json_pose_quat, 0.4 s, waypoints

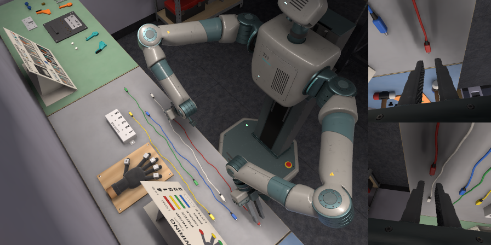R 483 -296 861, -2 -64 -77, 100 -2 -1, 21. L 506 366 859, 3 64 -77, -100 4 0, 21. Camera 867 437 2032, -28 -45 -85, -80 59 -5
{"right": {"position": [0.483, -0.296, 0.861], "rotation": [0.234, 0.670, 0.659, -0.248], "gripper": 0.021}, "left": {"position": [0.506, 0.366, 0.859], "rotation": [0.246, -0.651, 0.677, 0.237], "gripper": 0.021}}

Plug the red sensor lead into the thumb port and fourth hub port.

{"right": {"position": [0.485, -0.297, 0.821], "rotation": [0.242, 0.669, 0.659, -0.244]}, "left": {"position": [0.506, 0.364, 0.814], "rotation": [0.251, -0.651, 0.677, 0.235]}}
